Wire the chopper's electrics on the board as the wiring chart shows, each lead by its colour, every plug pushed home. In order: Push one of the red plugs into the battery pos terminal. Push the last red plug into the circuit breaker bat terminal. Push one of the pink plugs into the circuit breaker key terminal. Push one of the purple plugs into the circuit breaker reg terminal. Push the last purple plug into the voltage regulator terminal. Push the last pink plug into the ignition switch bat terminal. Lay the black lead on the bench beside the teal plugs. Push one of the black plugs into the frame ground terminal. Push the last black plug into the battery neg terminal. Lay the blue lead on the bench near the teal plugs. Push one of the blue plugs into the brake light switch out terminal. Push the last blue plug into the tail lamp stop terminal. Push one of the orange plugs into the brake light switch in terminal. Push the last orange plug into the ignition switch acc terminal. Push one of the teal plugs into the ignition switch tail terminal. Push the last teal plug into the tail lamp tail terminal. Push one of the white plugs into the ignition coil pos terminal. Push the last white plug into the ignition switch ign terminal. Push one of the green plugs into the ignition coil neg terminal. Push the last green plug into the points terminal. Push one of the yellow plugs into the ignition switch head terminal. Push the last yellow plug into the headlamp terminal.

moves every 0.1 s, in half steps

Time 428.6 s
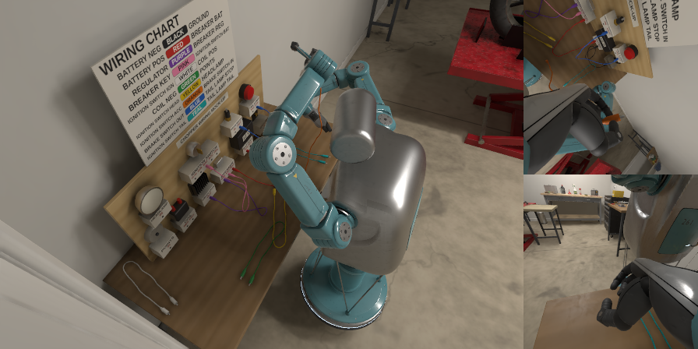C551 R561751524549582531544508410011t518529606i518566607m506544574e590691537 L532637486523497597528404490002t519466606i519442607m506456563e497638379

L490518482497498498500
L482528472
L477534465496498500500
L473542460493496500500
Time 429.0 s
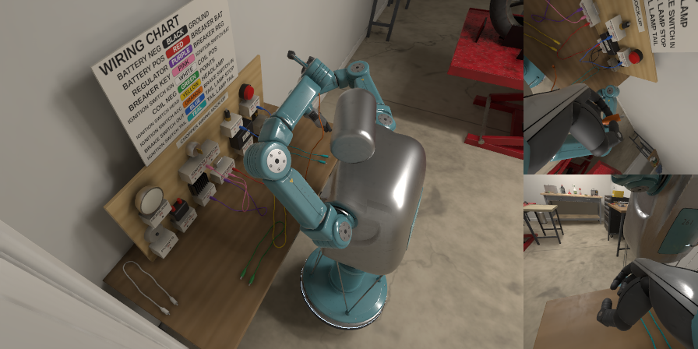C551 R561751524549582531543508410011t518529606i518566607m506544574e590691537 L529643481522499597527404493002t519466606i519442607m506456563e493639374

L472550459491496499500
L472554459491496499500
L472554461493498500500t501495498
L474554463493498500500i501505498
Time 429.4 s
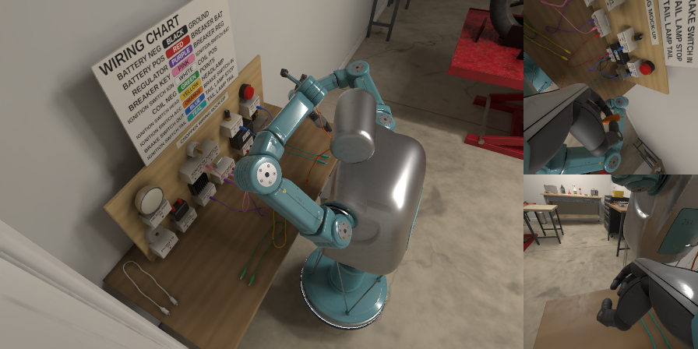C551 R561751524549582531543508410011t518529606i518566607m506544574e590691537 L522654472520504598527404498002t519466606i519442607m506456563e487643366

L474556463491496499500i500504498m500499499
L473558464491496499500t500497499m500499500e482514465
L472560469491496499500
L471560470489496498500
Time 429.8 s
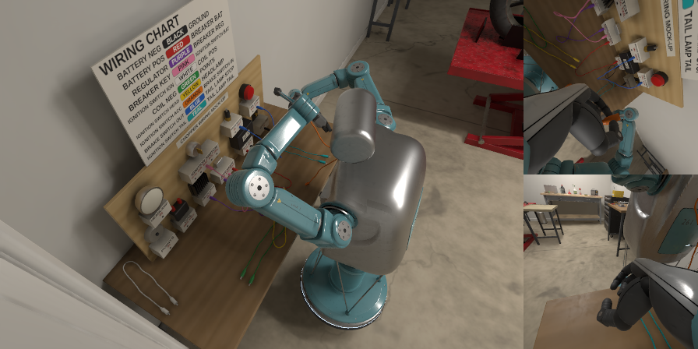C551 R561751524549582531543508410011t518529606i518566607m506544574e590691537 L517666465517509598527404504002t519466606i518442607m506455563e482646359

L469558474489494498500i500503498
L464558478489494498500
L461556483488496500500
L458558488488496500500
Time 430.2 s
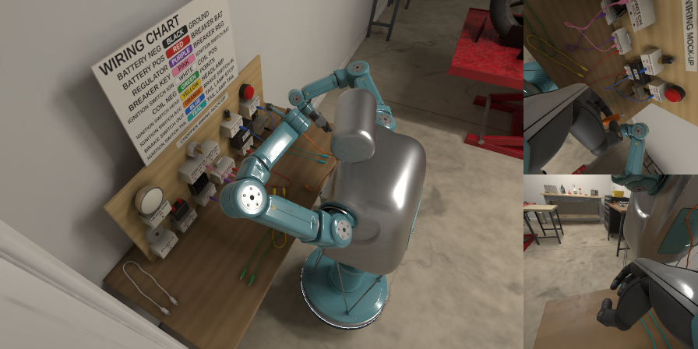C551 R561751524549582531543508410011t518529606i518566607m506544574e590691537 L509679460514516598525404513002t519466606i518442607m506455563e478651354

L457560494489494498500e485520493
L453558499489494498500
L453556504490494501500
L450554509490494501500
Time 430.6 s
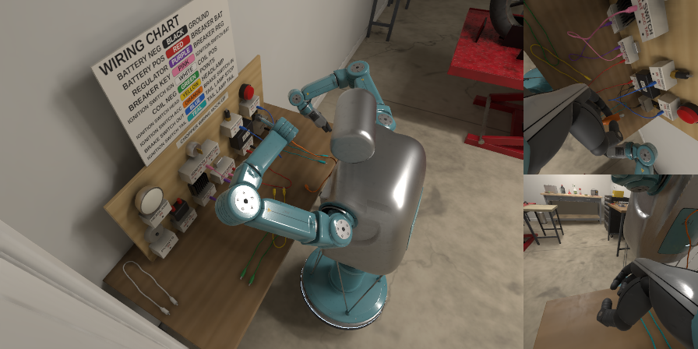C551 R561751524549582531544508410011t518529606i518566607m506544574e590691537 L499692459510524597524405521002t519466606i518442607m506455563e474656354

L449552513489494498500
L452552520489494498500
L458554526488494500500
L465554533488494500500
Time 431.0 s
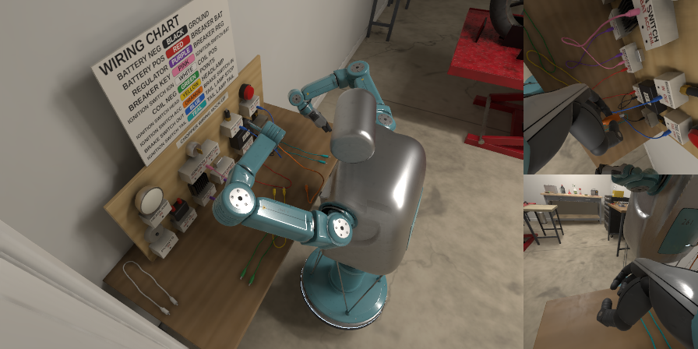C551 R561751524549582531544508410011t518529606i518566607m506544574e590691537 L489703463507531595522407529002t519466606i518442607m506455563e471662359

L470552538488494500500
L469550542489494498500e501512552
L467546545489494498500
L466540547488494500500t500496498
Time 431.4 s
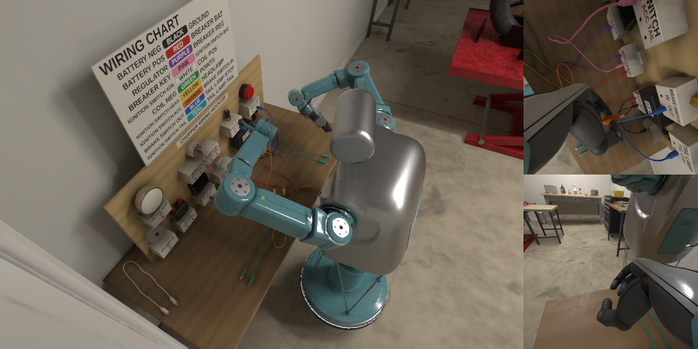C551 R561751524549582531544508410011t518529606i518566607m506544574e590692537 L483713471504538593520409536002t519466606i518442607m506455563e470665370

L464538546488494500500t500495497i501504498
L460534548488492500500t500494497i501505498
L456528548489492498500t501494497i501506497
L453518541491496499500t501493497i501507497
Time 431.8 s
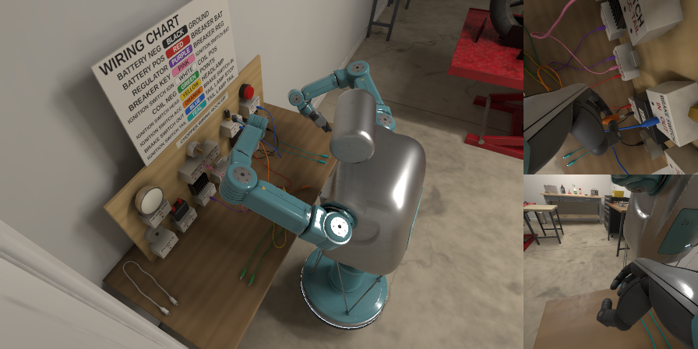C551 R561751524549582531544508410011t518529606i518566607m506544574e590692537 L474722482499547588517413546002t519465606i518442607m506455563e471670382

L452512531t501492496m500500499
L460506522i501507496
L472502515t500493497i501507497
L485498509t500496499i501504498
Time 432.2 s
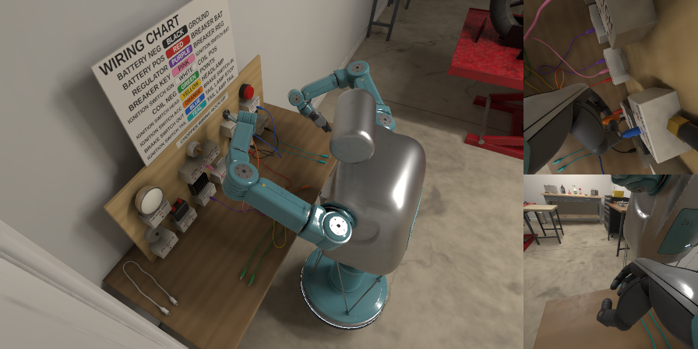C551 R561751524549582531544508410011t518529606i518566607m506544574e590692537 L465724487499549587517414548001t519465606i518443607m506455562e472674387

Lt500497499
Lm500500501
hold
Li500504498
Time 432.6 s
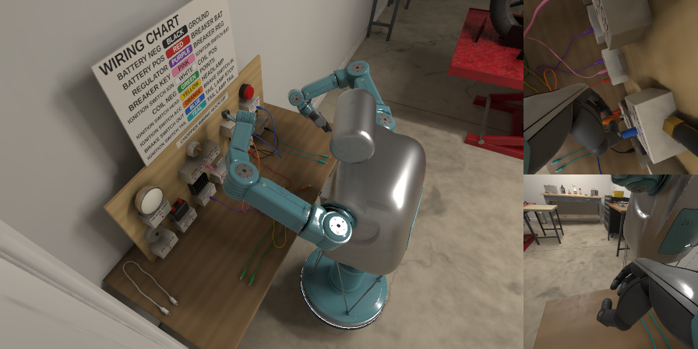C551 R561751524549582531544508410011t518529606i518566607m506544574e590692537 L465724488499549587517414548002t519465606i519442608m506455563e472674388

hold
hold
hold
hold
